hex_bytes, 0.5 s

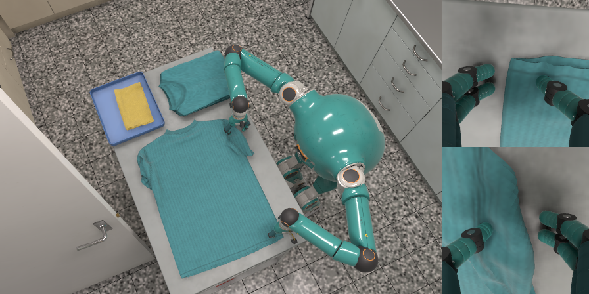R 57 1774 867, -5 100 -2, 90 6 43, 51, tips 0 -34 146, 12 34 146, -12 34 146. L 239 1776 381, -3 100 -2, -90 -4 -43, 46, tips 0 32 146, 12 -31 147, -12 -31 146. Base. Camera 1794, -1 92 40, 100 1 0

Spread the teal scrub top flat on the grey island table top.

7FE7F981E80080080096A8008008008008008008007F980C80380580B80C804802A34800800800800800800800800800800800800
